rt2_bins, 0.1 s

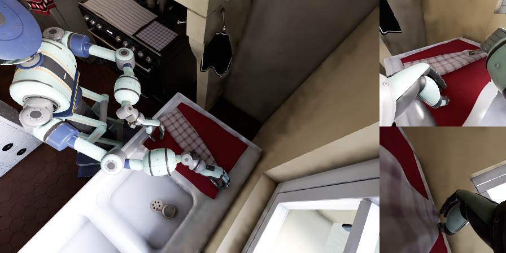R 805 -539 938, 31 -63 -71, 88 -8 46, 23, tips 13 29 124, 21 68 125, 4 66 126, -12 65 121. L 513 -270 944, 11 -53 -84, -92 -37 11, 21, tips 15 -29 125, 21 -64 126, 4 -64 125, -12 -65 121. Camera 607 -625 1842, 8 41 -91, 99 -12 4

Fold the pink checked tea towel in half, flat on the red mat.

0 128 128 128 127 130 131 173 128 127 128 128 128 128 128 128 128 128 128 128 128 128 128 128 128 128 200 128 128 128 128 128 128 128 128 128 128 128 128
